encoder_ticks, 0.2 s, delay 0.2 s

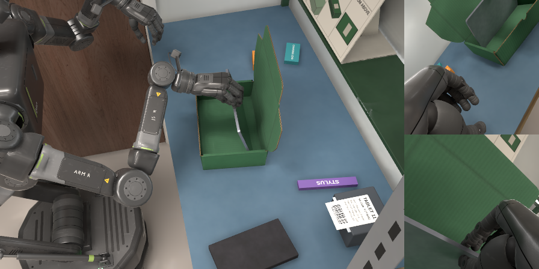R joints 58 13 -50 100 -14 -90 58, 628 -77 160, 55 -13 -83, 80 -20 56, 9, tips 14 29 124, 21 50 125, 4 55 123, -12 58 121, -27 54 109. L joints 32 39 4 131 62 -101 5, 421 250 153, 12 -7 -99, -84 52 -14, 24, tips 15 -27 124, 21 -66 125, 3 -66 125, -12 -67 121, -27 -69 109. Torso joints 230. Base. Camera 411 -875 1036, 9 62 -78, 98 -20 -4
2711,2192,1476,3191,1885,1028,2705,9,14,29,124,21,50,125,4,55,123,-12,58,121,-27,54,109,2414,2495,2097,3538,2757,904,2106,24,15,-27,124,21,-66,125,3,-66,125,-12,-67,121,-27,-69,109,230,0,0,2048

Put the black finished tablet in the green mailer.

2694,2203,1479,3221,1903,1021,2694,17,15,29,124,21,64,127,4,60,125,-12,62,121,-27,62,109,2414,2495,2096,3538,2757,904,2106,24,15,-27,124,21,-66,125,4,-67,126,-12,-67,121,-27,-69,109,230,0,0,2048
